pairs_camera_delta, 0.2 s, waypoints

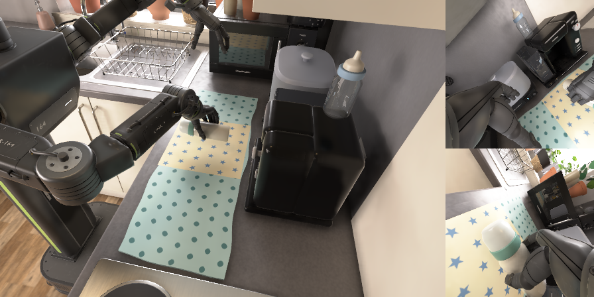R -54 -57 843, 28 74 61, 21 -67 71, 44, tips 13 11 105, 17 67 105, 3 69 105, -10 70 102, -23 64 92. L -42 -309 816, -3 72 69, -98 -17 13, 81, tips 13 10 103, 18 -89 104, 3 -90 105, -11 -90 102, -24 -88 86. Camera 615, 3 -72 -69

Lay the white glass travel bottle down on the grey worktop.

R: position x=+0 y=+5 z=+5 grip=-15 thumb thumb_x=+1 thumb_y=+33 thumb_z=-9 index index_x=+0 index_y=-18 index_z=-4 middle middle_x=+0 middle_y=-12 middle_z=-3 ring ring_x=+0 ring_y=-3 ring_z=+0 little little_x=+1 little_y=-2 little_z=+0 | L: position x=+0 y=+0 z=+0 rotation rx=+0.1 ry=+0.0 rz=-0.1
